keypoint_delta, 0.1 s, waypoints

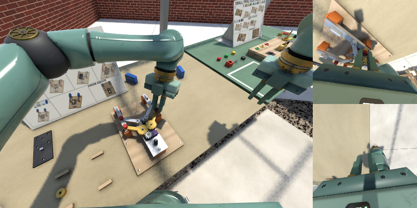R 333 279 247, 0 100 0, 67 0 -75, 19. L 4 347 257, -16 94 -30, 88 0 -48, 14. Base. Camera 430, 0 78 62, 100 0 0

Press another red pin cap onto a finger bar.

R499501501502499498502499498 L500503501512499492488499506 B500500500
